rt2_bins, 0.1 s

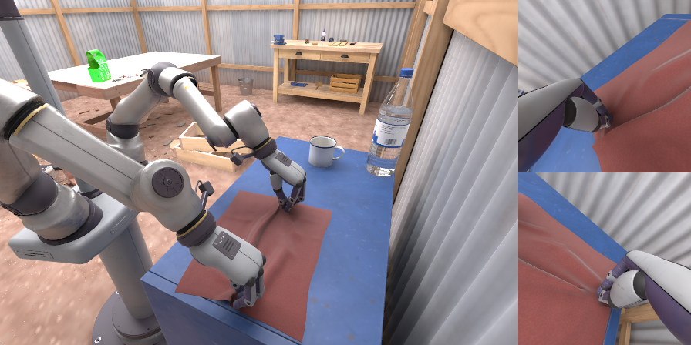R 588 -374 17, 1 0 -100, 97 -26 1, 0, tips 15 46 137, 23 54 138, 5 52 137, -12 53 134. L 659 -124 17, 0 -1 -100, -97 25 0, 0, tips 16 -50 137, 23 -57 139, 6 -55 138, -12 -52 134. Camera 658 -655 463, -11 83 -54, 99 12 -2

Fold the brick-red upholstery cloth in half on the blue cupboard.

0 128 128 128 128 128 128 255 128 128 128 128 128 128 128 128 128 128 128 128 128 128 128 128 128 128 255 128 128 128 128 128 128 128 128 128 128 128 128
